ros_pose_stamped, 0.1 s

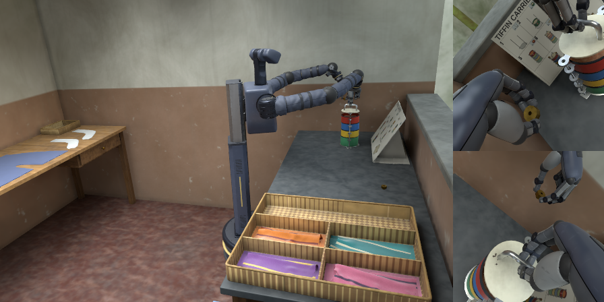R 621 121 1052, -5 0 -100, 23 97 -1, 5, tips 16 36 124, 23 57 124, 7 55 125, -10 43 56, -22 42 51. L 641 306 1054, -1 0 -100, -76 64 0, 17, tips 15 -29 124, 24 -61 125, 6 -62 125, -10 -43 56, -22 -42 51. Base. Camera -105 -2141 1630, -4 94 -34, 100 1 -8
right_pose: {position: {x: 0.6211, y: 0.1207, z: 1.0521}, orientation: {x: -0.118, y: -0.993, z: 0.002, w: 0.023}}
right_gripper: {position: 0.0045}
right_thumb: {thumb_x: 0.0160, thumb_y: 0.0365, thumb_z: 0.1235}
right_index: {index_x: 0.0234, index_y: 0.0569, index_z: 0.1242}
right_middle: {middle_x: 0.0072, middle_y: 0.0552, middle_z: 0.1251}
right_ring: {ring_x: -0.0099, ring_y: 0.0432, ring_z: 0.0557}
right_little: {little_x: -0.0219, little_y: 0.0417, little_z: 0.0506}
left_pose: {position: {x: 0.6406, y: 0.3059, z: 1.0539}, orientation: {x: 0.422, y: -0.907, z: 0.000, w: 0.004}}
left_gripper: {position: 0.0171}
left_thumb: {thumb_x: 0.0148, thumb_y: -0.0291, thumb_z: 0.1241}
left_index: {index_x: 0.0236, index_y: -0.0605, index_z: 0.1252}
left_middle: {middle_x: 0.0057, middle_y: -0.0619, middle_z: 0.1250}
left_ring: {ring_x: -0.0105, ring_y: -0.0430, ring_z: 0.0560}
left_little: {little_x: -0.0221, little_y: -0.0419, little_z: 0.0507}
base: {forward: 0.0000, left: 0.0000, turn_left: 0.000}

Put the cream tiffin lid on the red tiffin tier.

right_pose: {position: {x: 0.6205, y: 0.1202, z: 1.0498}, orientation: {x: -0.118, y: -0.993, z: 0.002, w: 0.023}}
right_gripper: {position: 0.0000}
right_thumb: {thumb_x: 0.0170, thumb_y: 0.0547, thumb_z: 0.1164}
right_index: {index_x: 0.0218, index_y: 0.0481, index_z: 0.1206}
right_middle: {middle_x: 0.0055, middle_y: 0.0446, middle_z: 0.1194}
right_ring: {ring_x: -0.0101, ring_y: 0.0434, ring_z: 0.0555}
right_little: {little_x: -0.0211, little_y: 0.0409, little_z: 0.0513}
left_pose: {position: {x: 0.6404, y: 0.3059, z: 1.0542}, orientation: {x: 0.422, y: -0.907, z: 0.000, w: 0.003}}
left_gripper: {position: 0.0022}
left_thumb: {thumb_x: 0.0152, thumb_y: -0.0443, thumb_z: 0.1199}
left_index: {index_x: 0.0222, index_y: -0.0536, index_z: 0.1230}
left_middle: {middle_x: 0.0057, middle_y: -0.0545, middle_z: 0.1219}
left_ring: {ring_x: -0.0107, ring_y: -0.0433, ring_z: 0.0559}
left_little: {little_x: -0.0217, little_y: -0.0419, little_z: 0.0506}
